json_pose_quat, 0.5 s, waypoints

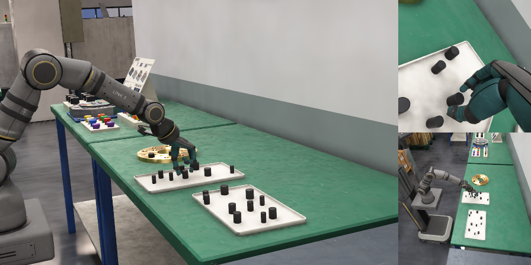R 578 46 29, 0 0 -100, 98 19 0, 17, tips 13 19 105, 13 61 106, 5 36 62. Base. Camera 71 -1336 441, 37 91 -20, 92 -38 -5
{"arm": {"position": [0.578, 0.046, 0.029], "rotation": [0.001, 0.636, 0.772, -0.002], "gripper": 0.017, "thumb": [0.013, 0.019, 0.105], "index": [0.013, 0.061, 0.106], "middle": [0.005, 0.036, 0.062]}, "base": [0.000, 0.000, 0.000]}

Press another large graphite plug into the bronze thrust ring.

{"arm": {"position": [0.577, 0.047, 0.030], "gripper": 0.005, "thumb": [0.012, 0.027, 0.105], "index": [0.013, 0.048, 0.105]}}
